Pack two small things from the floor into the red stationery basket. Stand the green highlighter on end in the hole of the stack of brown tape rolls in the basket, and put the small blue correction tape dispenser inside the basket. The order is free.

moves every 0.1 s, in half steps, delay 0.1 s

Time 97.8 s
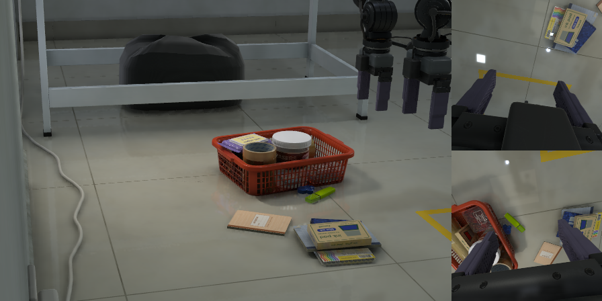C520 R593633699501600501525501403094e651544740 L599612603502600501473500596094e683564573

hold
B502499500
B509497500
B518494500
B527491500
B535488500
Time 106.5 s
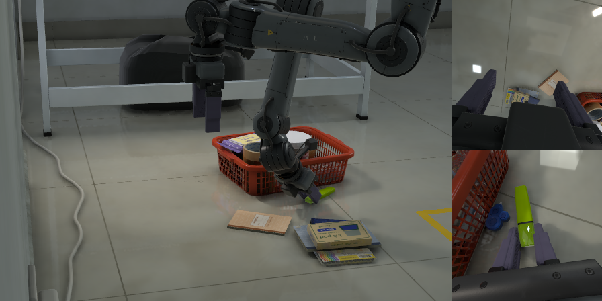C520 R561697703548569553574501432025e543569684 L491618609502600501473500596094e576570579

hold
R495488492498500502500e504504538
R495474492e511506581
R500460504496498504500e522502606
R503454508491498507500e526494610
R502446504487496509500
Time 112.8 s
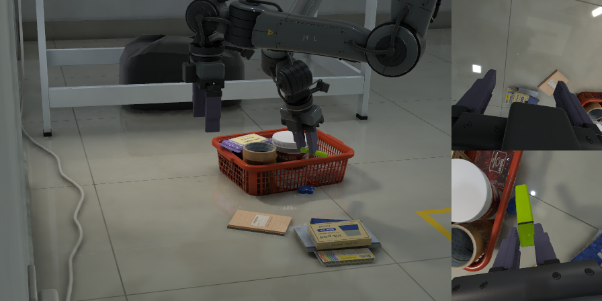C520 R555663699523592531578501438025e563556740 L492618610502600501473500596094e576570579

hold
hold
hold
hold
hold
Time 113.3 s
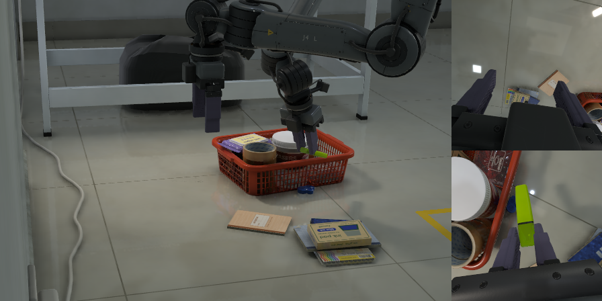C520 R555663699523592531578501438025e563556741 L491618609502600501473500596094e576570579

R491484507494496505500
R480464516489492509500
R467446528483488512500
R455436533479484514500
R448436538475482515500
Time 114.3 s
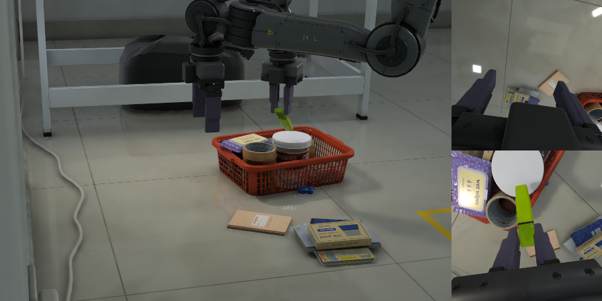C520 R536642712501600502591500458025e548519769 L491618609502600501473500596094e576570579

R463504526469482511500
R468514518469482509500
R475524511471482509500
R483532506471482509500
R490542501471482507500
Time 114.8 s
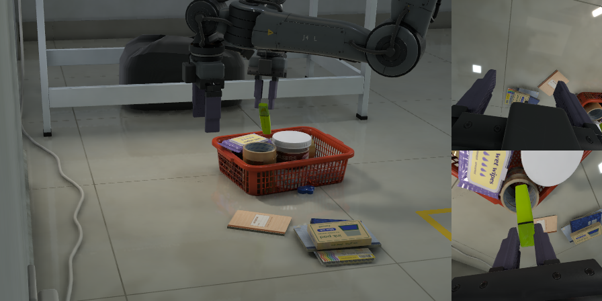C520 R526643717493596473597500474025e544509772 L491618609502600501473500596094e576570579

R494546499472484505500
R500542496478488502500
R500540496486492502500
R498552498494496501500
R496566500
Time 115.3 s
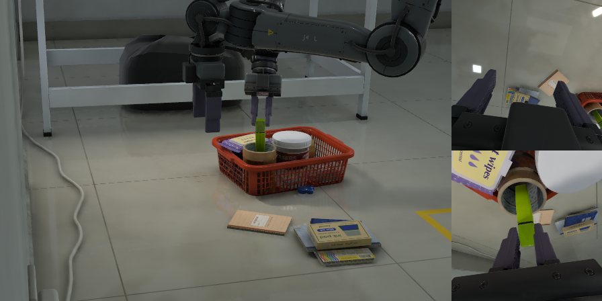C520 R525655716494587451599500487025e549521769 L492618609502600501473500596094e576570579

R500570502
R504568502
R500556500
R498540498
R498530496
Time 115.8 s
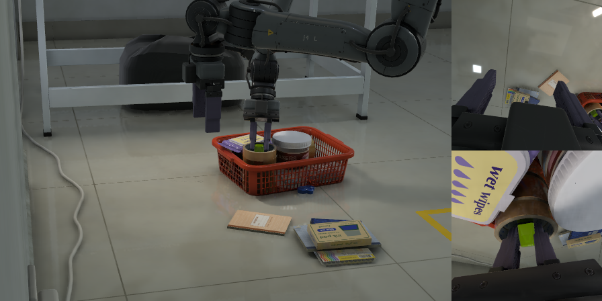C520 R524672716494587450599500488025e552538759 L492618609502600501473500596094e576570579

R498522496500498500514
R500512498500498500505
hold
hold
R500502500
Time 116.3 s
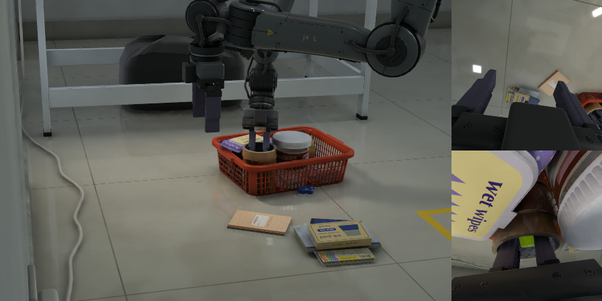C520 R524677715494587450599500489025e551542755 L491618609502600501473500596094e576570579

R500502500500502500496
hold
R500500500500500500500
hold
hold
R500476500
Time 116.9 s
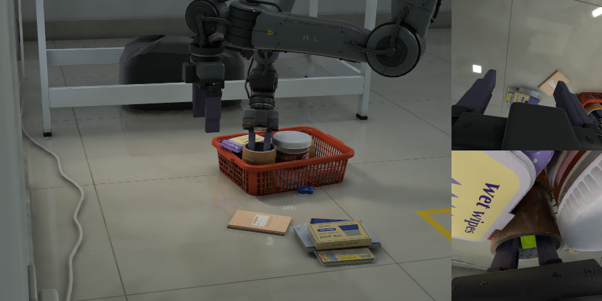C520 R524677715494587450599500488029e551543755 L491618609502600501473500596094e576570579

R502454500500500500504
R502450502502498500500
R502458504506498499500
R510464501514494498500
R523466493520490500537
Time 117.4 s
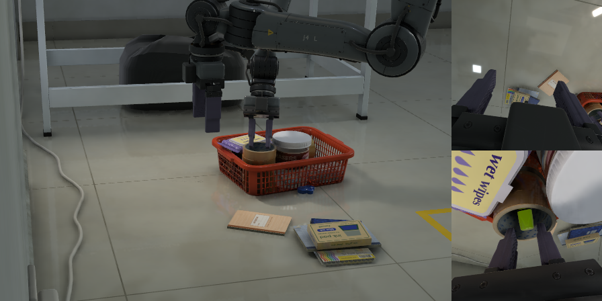C520 R525668716495588453599500489033e551533762 L491618609502600501473500596094e576570579

R545464485526486499500
R566462481532484499500
R578464479534484500500
R584470477534484502500
R580480477534482502500
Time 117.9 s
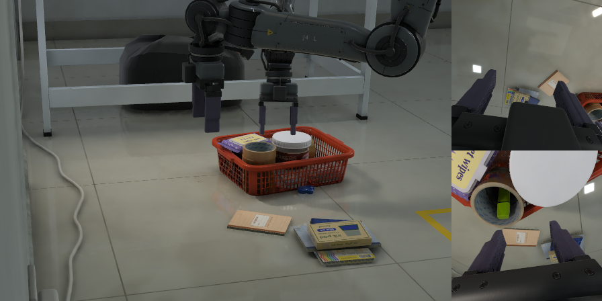C520 R538658713500597477600501502070e551524768 L491618609502600501473500596094e576570579

R574492480534482502500
R559512486535484504500
R548530493535484506500
R534546500533484506500
R523560506533484508500
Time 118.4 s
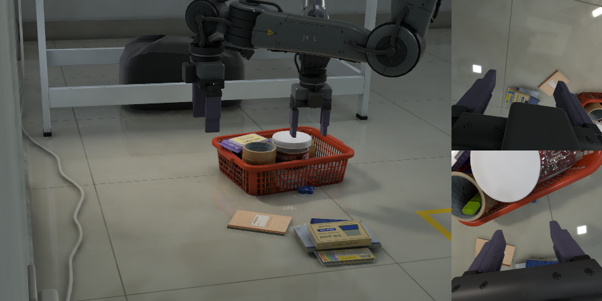C520 R558659709497599512598501520070e561537761 L491618609502600501473500596094e576570579

R511572509533484510500
R503582508533484510500
R500588504531484511500
R500586502529484511500
R504570500523488510500
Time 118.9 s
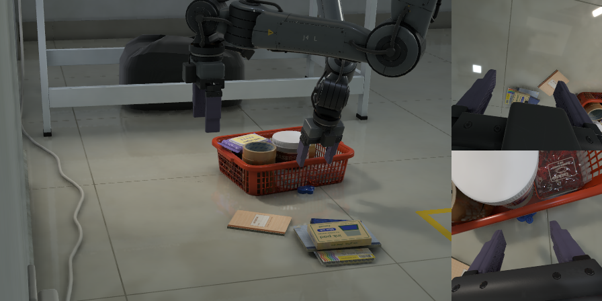C520 R560678711486592538594501534070e563555743 L491618609502600501473500596094e576570579

R508548499515492506500
R506526501506496503500
R500510504502498502500
hold
hold
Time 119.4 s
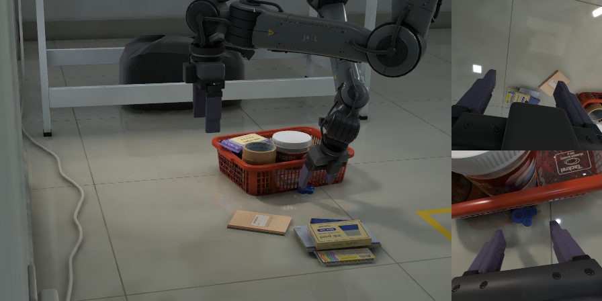C520 R561690711478585548591501540070e564564727 L492618609502600501473500596094e576570579

hold
R502500498
hold
hold
R494506515494502497500
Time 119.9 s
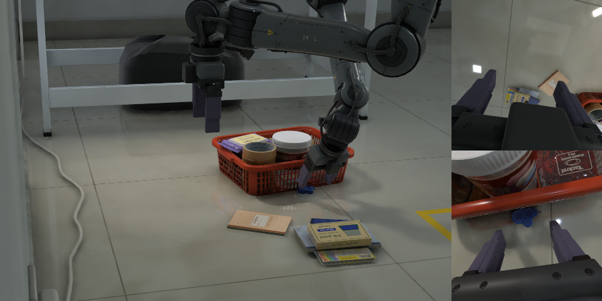C520 R561690711478585547591501540070e564564727 L492618609502600501473500596094e576570579

R485516526487502493500
R483526530487500493500
R487532528489500495500
R492532517
R495528511498502500471
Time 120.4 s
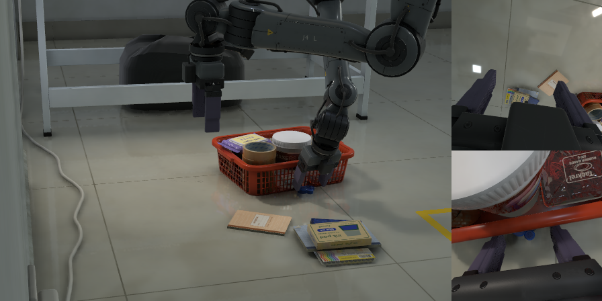C520 R558695717482590540592501540070e564562731 L491618610502600501473500596094e576570579

R498516504
R498506502
R499504506502500500514
R498500504500500500512
hold
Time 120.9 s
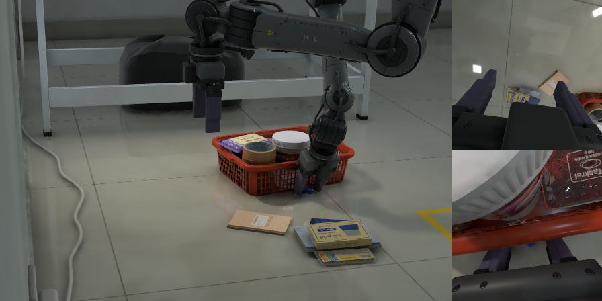C520 R558698718482590540592501539049e565564728 L492618609502600501473500596094e576570579

hold
hold
hold
R507486489500500500471
R512470477500498500500
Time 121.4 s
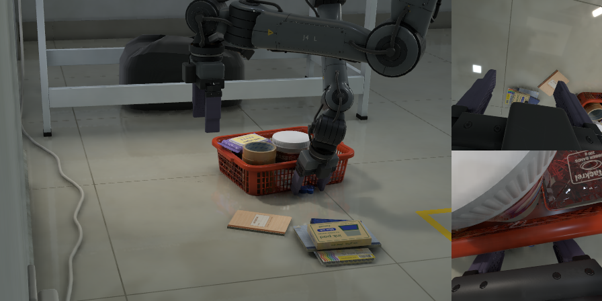C520 R557698718482590540592501539069e565563728 L491618609502600501473500596094e576570579

R517454472500490500500
R520438476502482500500
R521422490502474500500
R521416506500468500500
R517426526500468500500
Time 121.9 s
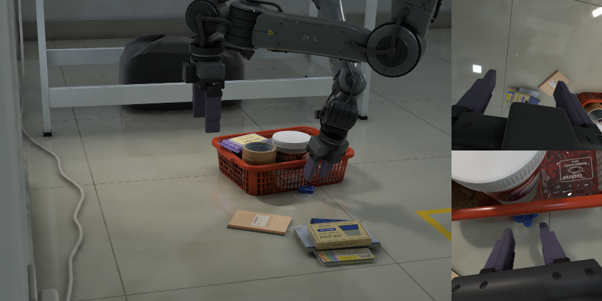C520 R562684712477590537586501550040e561558738 L492618609502600501473500596094e576570579

R512444541500470502500
R507470542500476502500
R501490532500482500500
R498500516
hold
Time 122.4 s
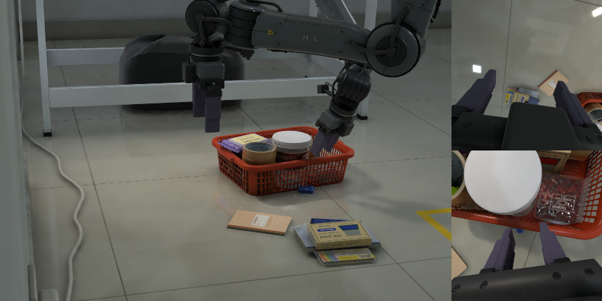C520 R565671721469590530571501570040e554551747 L492618609502600501473500596094e576570579

hold
R500500500
R500498500502500500530
R500490496502506502500
R497480486502514504500
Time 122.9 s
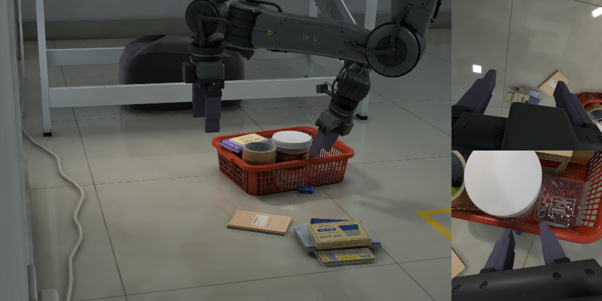C520 R564671721469590531571501570040e554551747 L491618609502600501473500596094e576570579

R491476477502520504500
R487478471504524504500
R489496473506524503500
R493518475506522503500
R496544478504520504500
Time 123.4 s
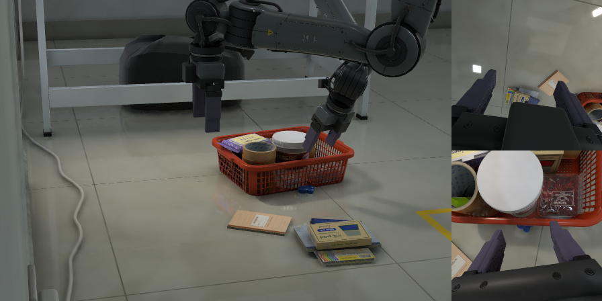C520 R562667715473587540584501554070e556555743 L491618609502600501473500596094e576570579

R494564483504518504500
R495574487502516502500
R495572489502512500500
R497556492502508500500
R499538494500504500500
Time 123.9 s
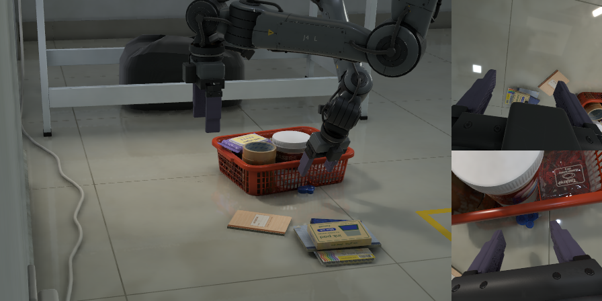C520 R561684711477585547591501542070e564562732 L492618609502600501473500596094e576570579

R502520498
R502506500
hold
hold
R498500500
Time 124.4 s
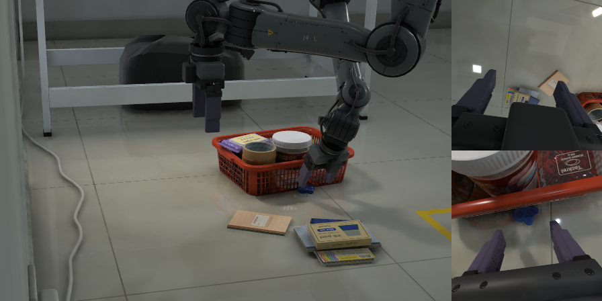C520 R561689710478585547591501541070e566564727 L491618609502600501473500596094e576570579

hold
R498502502
R494508517494500497500
R487516532487500493500
R486524536487500493500
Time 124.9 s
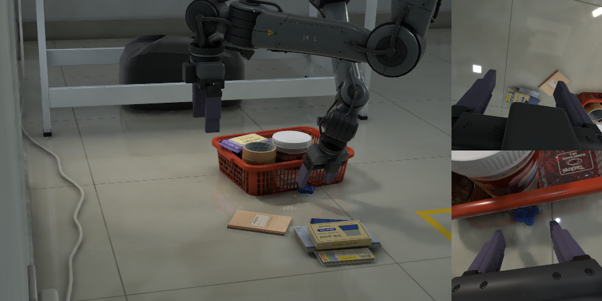C520 R560690711479587545591501541070e566563729 L492618609502600501473500596094e576570579

R489528529490500497500
R492530517494500499500
R497528506498500498470
R498518500
R498508500
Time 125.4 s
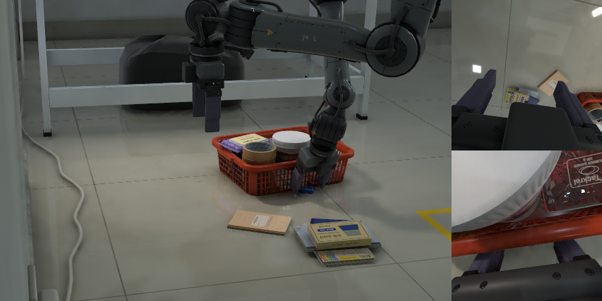C520 R557697718482590539591501541070e566563730 L491618609502600501473500596094e576570579

hold
R498500504
hold
hold
hold
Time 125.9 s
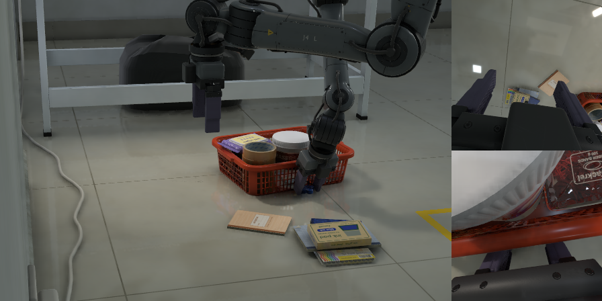C520 R557698718482590539591501541049e566563729 L491618609502600501473500596094e576570579

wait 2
R507484493
R514468480500498500500
R519450468500490500500
R520434464500482500500
R520424476500476502500
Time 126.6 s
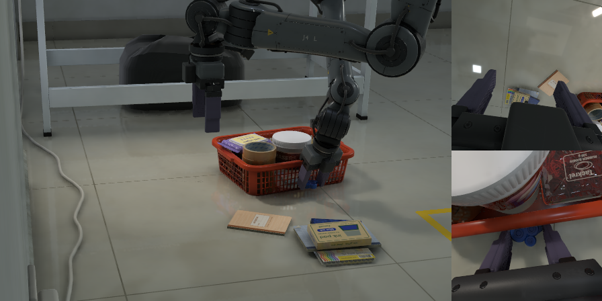C520 R560692714481590538590501544049e566561733 L491618609502600501473500596094e576570579

R516424498500472502500
R513436529500468500500
R511452549500468500500
R506472552500474500500
R501490542500482500500
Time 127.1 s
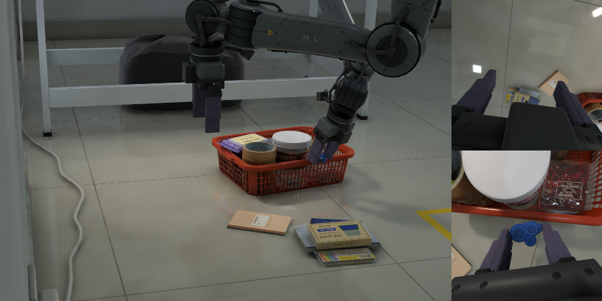C520 R564674716472591531576501566049e559553745 L491618609502600501473500596094e576570579

R498500520
R498502504500498502500
R500500498
hold
R502500502500498500500
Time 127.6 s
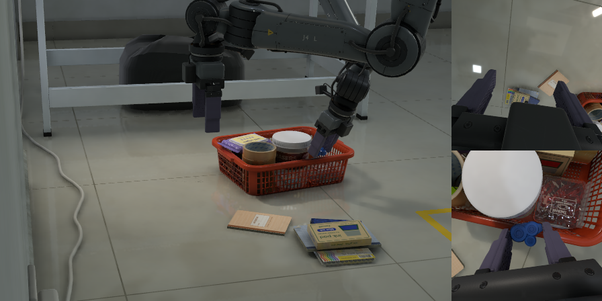C520 R564672722468590529570501572049e558551748 L491618609502600501473500596094e576570579

R505496513500492500500
R513494523500484500500
R519496530500474500500
R520500536500466500500
R514502541500464500500
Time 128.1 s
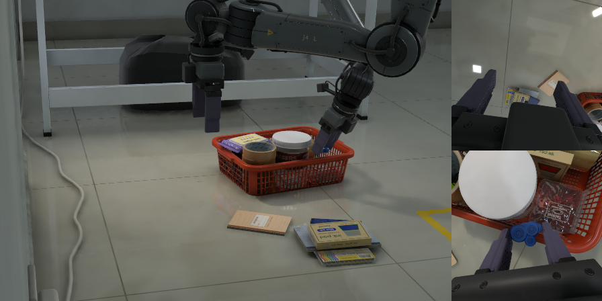C520 R567672726465590525561501579049e558550749 L491618609502600501473500596094e576570579

R505500546500464500500
R499496550500462500500
R498494553500462500500e487486513
R497498547500462500500
R498504534500462500500
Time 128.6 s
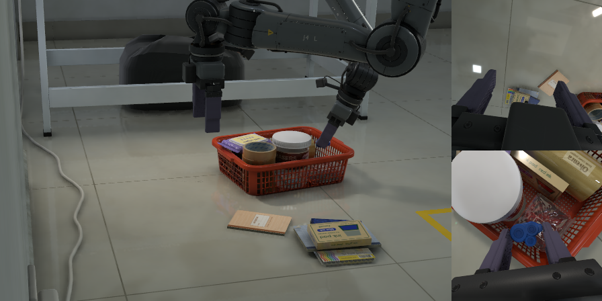C520 R568671738459590511529501596049e556547752 L491618609502600501473500596094e576570579

R498512522500462500500
R500518514500464500500
R499524508500464500500
R500530504502464500500
R500530504502470500500
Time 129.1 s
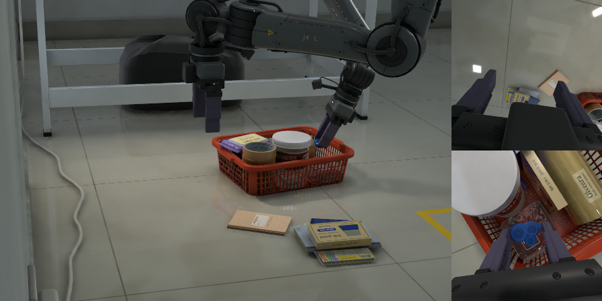C520 R568675744457590496494501600049e557548751 L492618609502600501473500596094e576570579

R502528500500478498500
R504538502500488498500
R502550504
R502544502
R502532500
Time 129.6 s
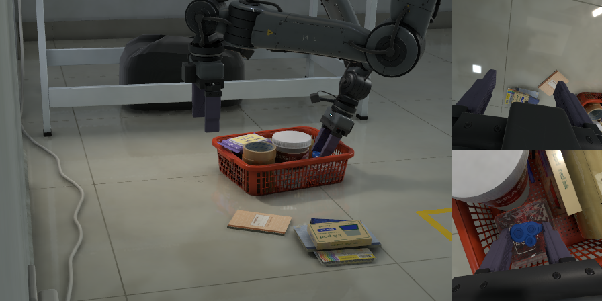C520 R568685745459590489476501597049e564555743 L491618609502600501473500596094e576570579

R500516500
hold
hold
hold
R500500500500500500515
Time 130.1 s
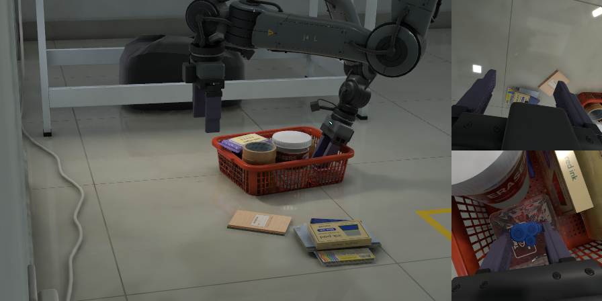C520 R568690745459591489476501597049e568558738 L491618609502600501473500596094e576570579

R502500498500500500512
hold
hold
R498500502
hold
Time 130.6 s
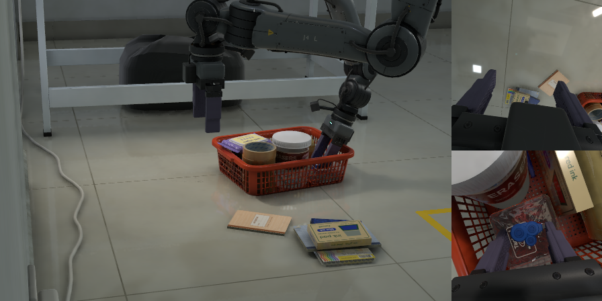C520 R568690744459591489476501597063e568558738 L492618609502600501473500596094e576570579

R500498500
R502480500
R500458500
R496428500
R494406501500500500533
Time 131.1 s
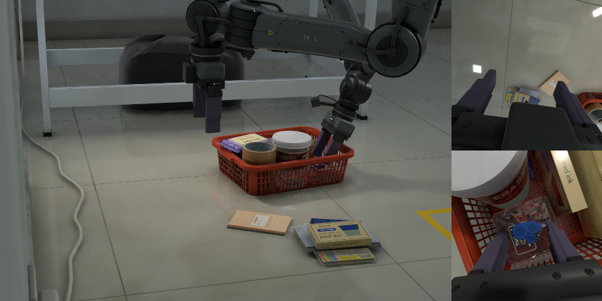C520 R569685744459591489476501597061e563554743 L492618609502600501473500596094e576570579

R494400501
R500402500e472432557
R502418498e489438547
R502440496e494454533
R500468496
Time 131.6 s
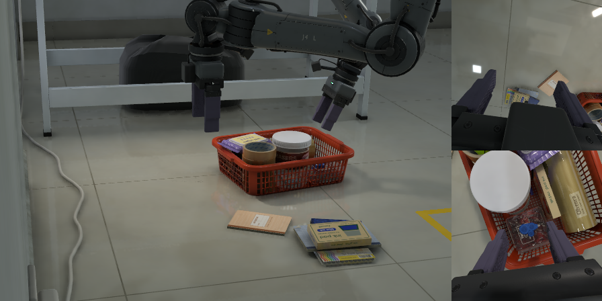C520 R568660745459591490477500597061e552536760 L491618609502600501473500596094e576570579

hold
hold
hold
hold
hold
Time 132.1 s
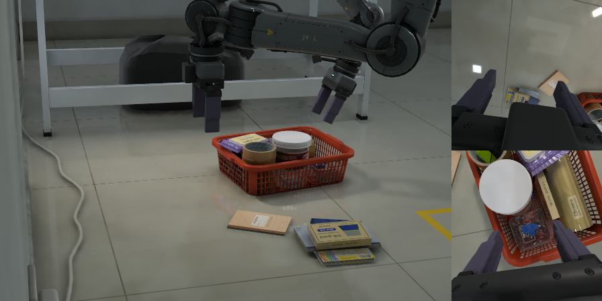C520 R567656744459591489476501597086e551533762 L491618609502600501473500596094e576570579

hold
hold
hold
hold
hold
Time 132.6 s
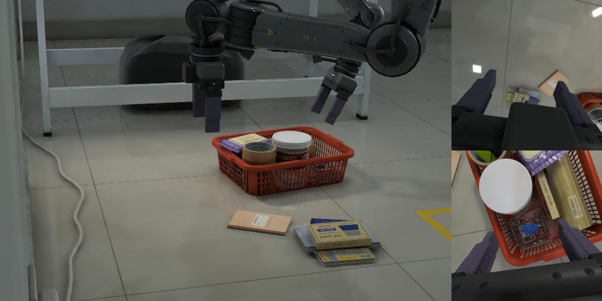C520 R568656744459591489476501597094e551533762 L491618609502600501473500596094e576570579

hold
hold
hold
hold
hold
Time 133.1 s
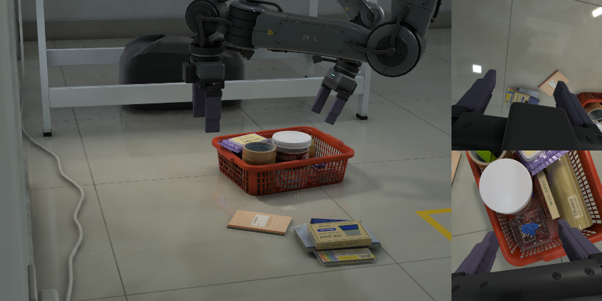C520 R568656744459591489476501597094e551533762 L491618609502600501473500596094e576570579

done
